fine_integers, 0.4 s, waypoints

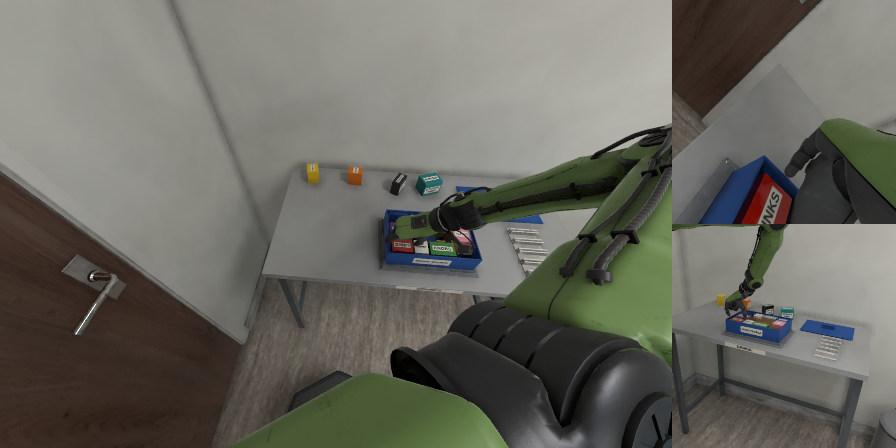R 396 -381 90, 22 -12 -97, 50 86 1, 48, tips 15 4 125, 15 90 125, 6 44 74, -10 40 66. Base. Head -25 52. Camera 118 -32 692, 56 -26 -79, -42 -91 0
39620,-38101,9013,7543,27920,-870,4757,1521,421,12475,1471,9005,12549,647,4351,7364,-1039,4031,6564,0,0,0,-4376,9092

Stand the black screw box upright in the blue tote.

39620,-38101,12613,7404,27973,-992,4757,1524,394,12473,1467,9033,12549,647,4351,7465,-1038,4031,6578,0,0,-4,-4372,9091
